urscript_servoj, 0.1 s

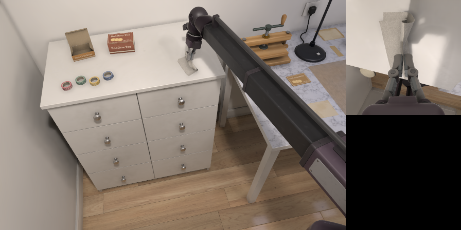R joints -57 264 264 11 -90 0, 561 868 991, -16 9 -98, 83 -53 -18, 2. Torso joints 683. Camera -266 364 1794, 50 38 -78, 55 -83 -5
servoj([-1.0032, 0.264, 0.264, 0.1839, -1.5767, 0.0062])
rq_move(249)
set_torso([0.683])

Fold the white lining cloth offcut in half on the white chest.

servoj([-1.0023, 0.264, 0.264, 0.1754, -1.5773, 0.0054])
rq_move(253)
